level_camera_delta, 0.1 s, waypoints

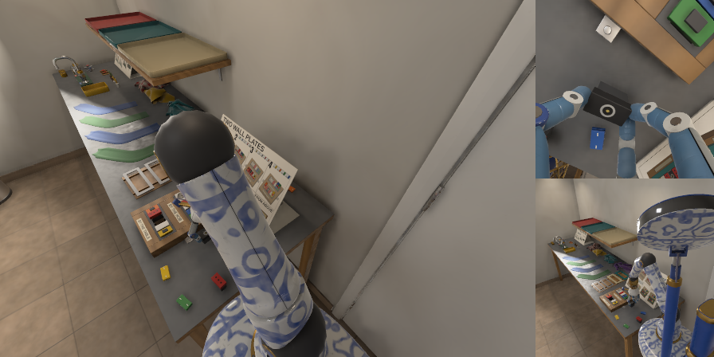R -189 676 440, -1 100 1, 68 0 73, 31, tips 0 -47 148, 8 8 147, -8 8 148. Base. Head -39 45. Camera 743, 0 70 71, 100 0 0

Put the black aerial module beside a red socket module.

R470487512500500500486t500512498i499493498m502492498 B500500500
